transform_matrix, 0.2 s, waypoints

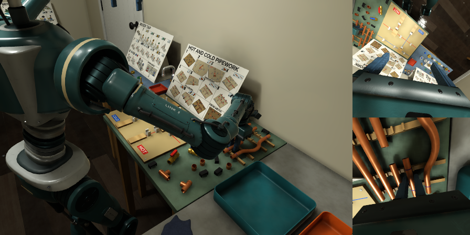R 447 -474 25, 0 0 -100, -40 -92 0, 17. L 417 1 511, 0 0 -100, 0 100 0, 110. Base. Camera -301 -658 683, 70 43 -58, 53 -85 1
right matrix: 0.917 -0.399 -0.004 0.447 -0.399 -0.917 -0.001 -0.474 -0.003 0.003 -1.000 0.025; gripper: 0.017
left matrix: -1.000 0.000 0.000 0.417 0.000 1.000 0.000 0.001 0.000 0.000 -1.000 0.511; gripper: 0.110
base: 0.000 0.000 0.000

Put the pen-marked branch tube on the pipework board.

right gripper: 0.000
